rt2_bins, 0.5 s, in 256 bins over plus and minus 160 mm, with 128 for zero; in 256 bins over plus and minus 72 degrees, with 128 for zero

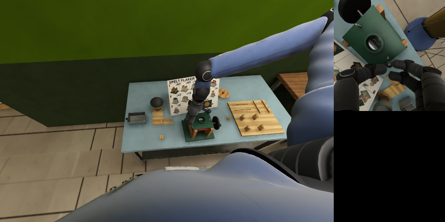R 485 -264 180, 0 0 -100, -67 74 0, 6, tips 0 -17 159, 15 15 161, -15 9 159. Base. Camera 125 -22 890, 53 -11 -84, -20 -98 0

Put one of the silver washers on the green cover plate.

0 127 122 124 128 127 128 255 128 128 128 128 128 128 128 128 128 128 128 128
